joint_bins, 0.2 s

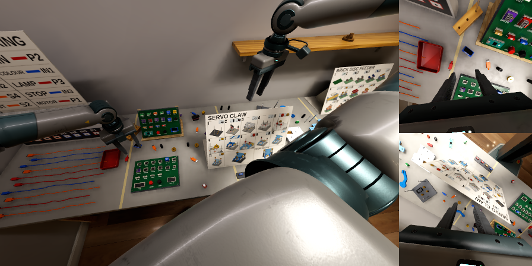R joints 8 116 -12 128 110 -72 30, 377 -493 333, 0 0 -100, 0 100 0, 50. L joints 89 20 -111 96 -93 69 77, 590 65 94, -1 1 -100, 2 -100 -1, 60. Torso joints 782. Base. Head -33 54. Camera 116 -42 697, 49 -32 -81, -55 -84 0

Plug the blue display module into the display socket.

128 128 128 128 128 128 128 99 124 119 129 103 133 127 47 120 128 128 128 128 128 128
